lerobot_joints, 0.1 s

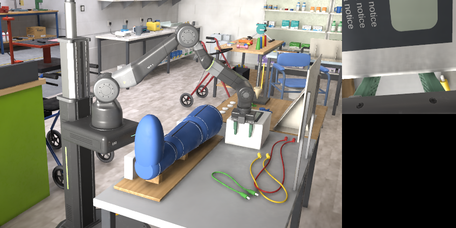R joints -41 62 59 13 54 -67, 568 414 78, -4 20 -98, 98 20 0, 60. Torso joints 495. Base. Camera 1278 -1213 737, -55 78 -31, 81 58 3
{"j1.pos": -41.4, "j2.pos": 62.3, "j3.pos": 59.1, "j4.pos": 12.5, "j5.pos": 53.5, "j6.pos": -67.2, "grip.pos": 55, "t1.pos": 495.5, "forward.pos": 0.0, "left.pos": 0.0, "turn_left.pos": 0.0}

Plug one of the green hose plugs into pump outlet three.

{"j1.pos": -42.9, "j2.pos": 63.0, "j3.pos": 57.4, "j4.pos": 12.7, "j5.pos": 54.0, "j6.pos": -65.7, "grip.pos": 55, "t1.pos": 495.5, "forward.pos": 0.1, "left.pos": -0.3, "turn_left.pos": -0.1}
